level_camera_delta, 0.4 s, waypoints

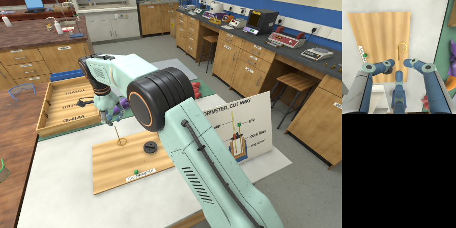R -256 490 500, 0 100 0, 18 0 98, 23, tips 0 -20 147, 17 10 146, -17 10 146. Base. Camera 679, 0 67 74, 100 0 0

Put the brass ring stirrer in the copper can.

R499533500500500500501t500499500i500499500m500500500 B500500500
